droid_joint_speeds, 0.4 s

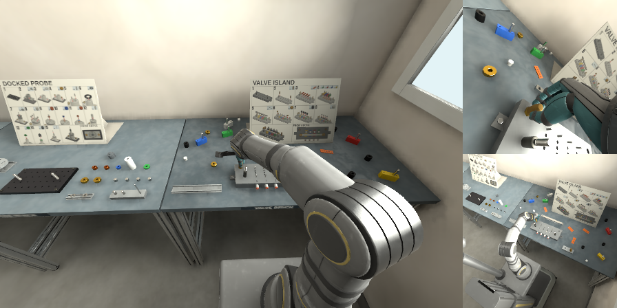R joints 11 2 31 114 -31 35 51, 480 104 58, -2 1 -100, 98 -18 -2, 9, tips 11 28 105, 18 51 106, 3 49 105. Torso joints 426. Base. Camera 21 155 552, 72 -2 -69, -3 -100 0

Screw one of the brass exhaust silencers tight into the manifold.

[-0.55, 0.75, -0.11, -0.89, -0.27, 1.66, 1.94, 1.00, 0.000, 0.000, 0.000, 0.000, 0.000, 0.000, 0.000, 0.000, 0.000, 0.000, 0.000, 0.000, 0.000]
